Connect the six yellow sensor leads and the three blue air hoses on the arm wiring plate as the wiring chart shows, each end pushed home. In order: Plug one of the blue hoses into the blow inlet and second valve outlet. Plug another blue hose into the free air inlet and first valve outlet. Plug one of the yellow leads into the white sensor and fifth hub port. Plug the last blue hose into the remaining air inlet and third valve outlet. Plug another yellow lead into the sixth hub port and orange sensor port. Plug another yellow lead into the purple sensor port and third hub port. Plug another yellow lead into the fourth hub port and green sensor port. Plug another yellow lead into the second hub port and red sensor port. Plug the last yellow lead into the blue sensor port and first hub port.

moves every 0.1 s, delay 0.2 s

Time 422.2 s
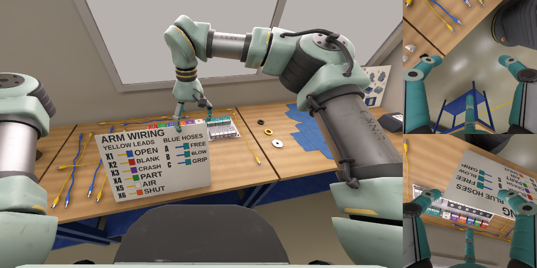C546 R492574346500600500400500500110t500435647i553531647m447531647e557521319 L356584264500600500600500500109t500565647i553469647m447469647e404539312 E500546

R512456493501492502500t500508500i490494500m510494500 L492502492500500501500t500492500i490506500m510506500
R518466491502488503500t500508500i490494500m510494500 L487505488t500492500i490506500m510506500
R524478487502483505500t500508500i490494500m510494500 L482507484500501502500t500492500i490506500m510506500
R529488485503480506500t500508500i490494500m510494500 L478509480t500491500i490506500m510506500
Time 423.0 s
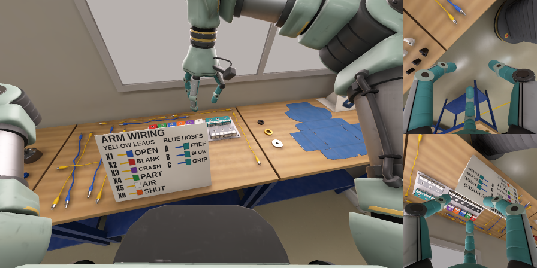C546 R503557340492600503405493470060t500455647i530517647m471517647e573512313 L346588257498600500600502499059t500545647i529483647m471483647e394543306 E500546

R535499482505475506500t500502499i498499499m502499499 L472512476500501503500t500487500i495503500m505503500
R535499483506475506500t500508498i487492496m513493496 L472512477500501503500t500487500i496502500m504502500
R535499483506476506500t500504500i499499500m501500500 L473511476500501503500t500496498i492504497m508504497
R534499482507476505500m498501501 L473511476t500487494i481511490m519511490
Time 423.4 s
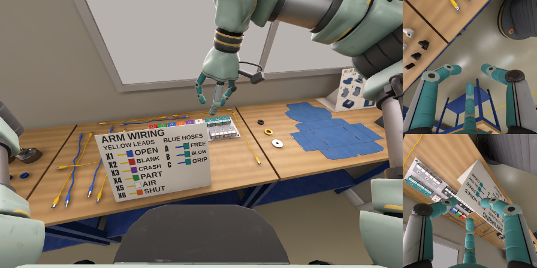C546 R514557335483598506419489443040t500467646i522513645m479512645e588514311 L336593249496600500600504498035t500527647i521488647m479488647e385547299 E500546

R534499482507476505500t500501500i501501500m498501500 L472511476500501503500t500495499i495503498m505503498
R534499482508475505500t500501500i503502500m497502500 L472512477t500488497i490506495m510506495
R534500483508475505500 L472512477500501503500t500485494i486508492m514508492
R535500482508476505500i502501501 L472512477t500504502i510495504m490495504
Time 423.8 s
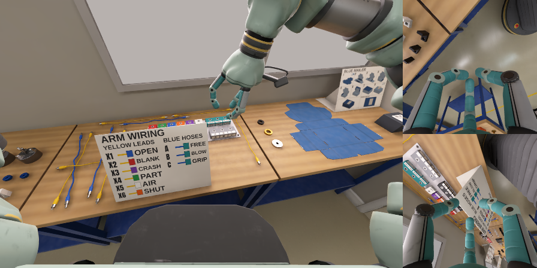C546 R524557330476597508437491423043t500469646i525514646m475514646e602518305 L326597242494600500600506497008t500516643i509495641m491495641e378551292 E500546

R535499482509476505500 L472511477500501503500t500510505i514492507m486492507
R535499482509476504500m499500501 L472511476
R534499482510476504500 L473511476500502503500
R534500483510477504500 L473511476
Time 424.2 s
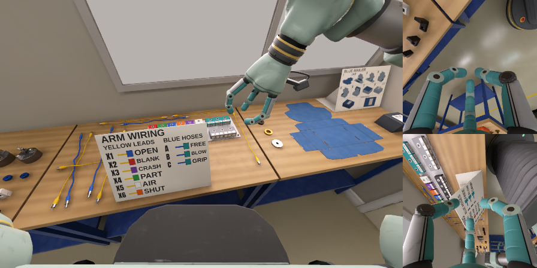C546 R533557325469595510457495410045t500469646i526515647m474516646e615523298 L318601236492600500600508496026t500522646i518490646m482490646e372555284 E500546

R532500484510479504500 L475511478
R528500486509481503500 L478509481501501502500
R522499489508485502500 L483507485
R516499492505489502500 L488504489
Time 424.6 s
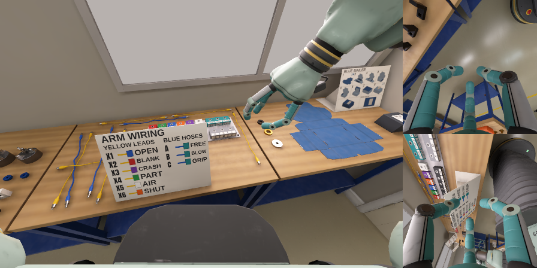C546 R542557321463592512479504402045t500469646i526515647m473515647e625528289 L310605230491600501599509494030t500523647i520489647m480489647e367558275 E500546

R510499494503494501500 L493502494
L497500497500500501500
R503499498
hold
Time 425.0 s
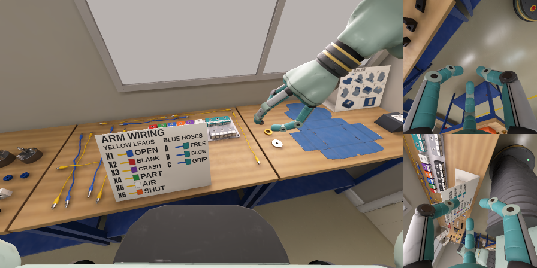C546 R546557319460591513488509401045t500469646i526515647m473515647e629530285 L307606228490599501599510494030t500523647i520489647m480489647e365559271 E500546

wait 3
R502499498 L501498498
R502498498 L502497497
hold
R502498498
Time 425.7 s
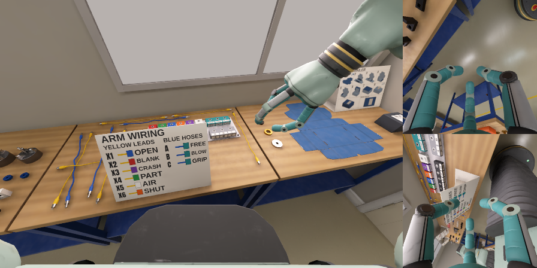C546 R546557319461591513488509401045t500469646i526515647m473515647e629530285 L307606227489599501599511494030t500523647i520489647m480489647e365559271 E500546

hold
hold
B500500499
B501500494
B502499487
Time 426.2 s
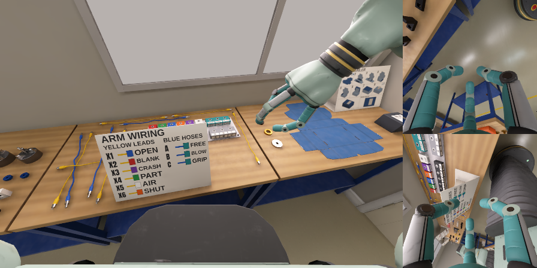C546 R547557319461591513488509401045t500469646i526515647m473515647e629530284 L307606227489599501599511494030t500523647i520489647m480489647e365559271 E500546

B503499478
B505499470
B506499462
B507498455
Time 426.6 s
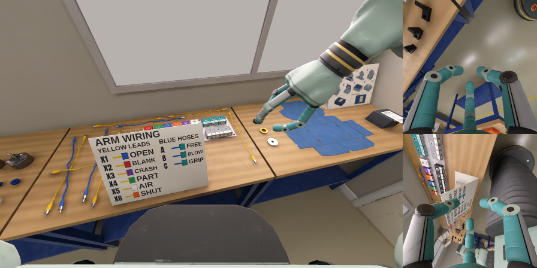C546 R547557319461591513488509401045t500469646i526515647m473515647e630530285 L307606227489599501599511494030t500523647i520489647m480489647e365559272 E500546

B508497448
B510497441
B510497435
B511497430
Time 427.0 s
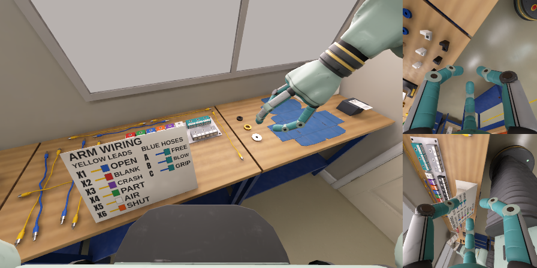C546 R547557319461591513488509401045t500469646i526515647m473515647e630530285 L307606227489599501599511494030t500523647i520489647m480489647e365559271 E500546

B512496426
B512496422
B512496418
B513496415
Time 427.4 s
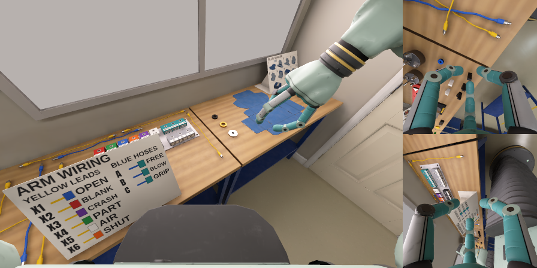C546 R547557319461591513488509401045t500469646i526515647m473515647e628530287 L307606227489599501599511494030t500523647i520489647m480489647e364559266 E500546

B514496414
B514495413
B513495413
B513496414
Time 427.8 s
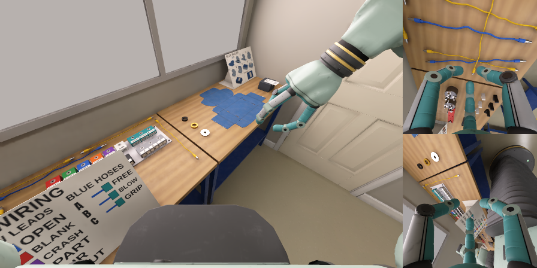C546 R547557319461591513488509401045t500469646i526515647m473515647e628530288 L307606227489599501599511494030t500523647i520489647m480489647e364559266 E500546

B513496415
B513496417
B512496421
B512496425
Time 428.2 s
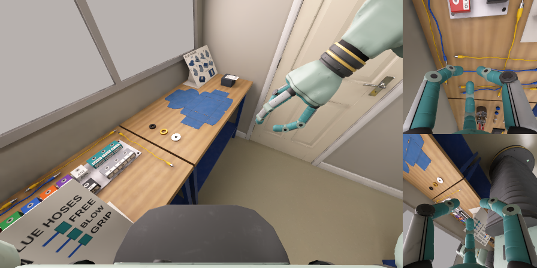C546 R547557319461591513488509401045t500469646i526515647m473515647e628530287 L307606227489599501599511494030t500523647i520489647m480489647e364559266 E500546

B511496429
B510497434
B509497440
B509498446
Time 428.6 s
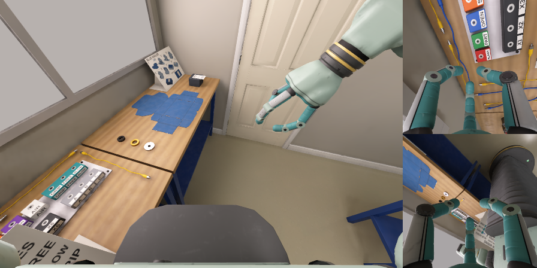C546 R547557319460591513488509401045t500469646i526515647m473515647e628530286 L307606227489599501599511494030t500523647i520489647m480489647e364559267 E500546

B508498453
B506498461
B505498468
B504499476
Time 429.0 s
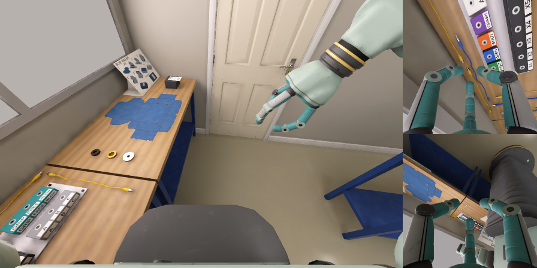C546 R546557319461591513488509401045t500469646i526515647m473515647e629530284 L307606227489599501599511494030t500523647i520489647m480489647e365559271 E500546

B502500484
hold
hold
hold
